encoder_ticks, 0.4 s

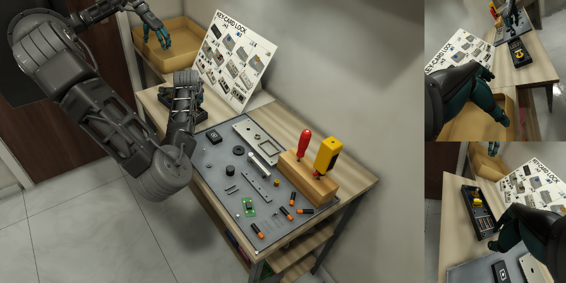R joints 24 50 -53 122 43 -56 8, 415 -108 93, 0 0 -100, 64 77 0, 16, tips 15 25 124, 15 70 125, 7 42 73, -10 40 66. L joints 8 42 2 103 74 -86 -53, 474 336 153, 0 -1 -100, -42 91 -1, 96, tips 15 12 123, 21 -106 124, 4 -106 125, -13 -107 122. Torso joints 419. Base. Camera 33 -870 783, 37 60 -71, 85 -53 -1
2318,2618,1449,3437,2539,1415,2143,16,15,25,124,15,70,125,7,42,73,-10,40,66,2134,2521,2068,3223,2895,1064,1446,96,15,12,123,21,-106,124,4,-106,125,-13,-107,122,419,0,0,2048

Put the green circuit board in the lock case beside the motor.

2356,2757,1449,3391,2894,1486,1740,17,15,25,124,15,69,125,6,43,74,-10,41,65,2134,2521,2068,3223,2895,1064,1446,96,15,12,123,21,-106,124,4,-106,125,-13,-107,122,419,0,0,2048
